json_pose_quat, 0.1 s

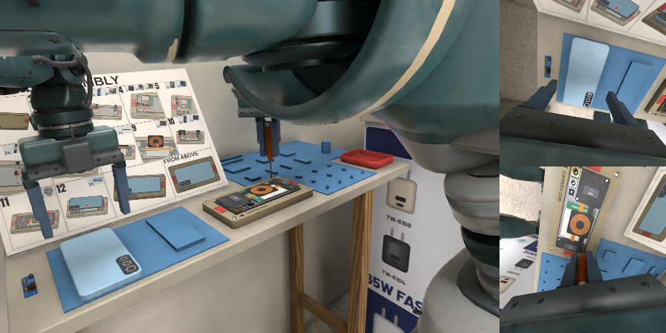R 386 -21 89, -1 -1 -100, 85 52 -1, 15. L 362 341 74, 0 0 -100, 1 -100 0, 92. Base. Camera -116 395 271, 77 -56 -31, -60 -80 -6
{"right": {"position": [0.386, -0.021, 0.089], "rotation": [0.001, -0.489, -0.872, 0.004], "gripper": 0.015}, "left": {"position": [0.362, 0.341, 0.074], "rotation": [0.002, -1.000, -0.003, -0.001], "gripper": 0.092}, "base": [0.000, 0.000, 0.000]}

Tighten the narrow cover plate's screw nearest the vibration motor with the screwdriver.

{"right": {"position": [0.369, -0.021, 0.091], "rotation": [0.001, -0.415, -0.910, 0.004], "gripper": 0.000}}
